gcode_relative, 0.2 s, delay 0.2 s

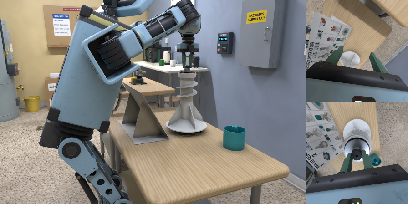R 510 44 378, 0 0 -100, 100 -8 0, 29. L 421 353 401, 0 0 -100, 95 31 0, 80. Base. Camera -125 -1123 494, 34 91 -24, 94 -35 -1

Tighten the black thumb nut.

T1 G91 G1 X0.0 Y0.1 Z0.0 A-0.3 B-0.2 C0.0 S42.6
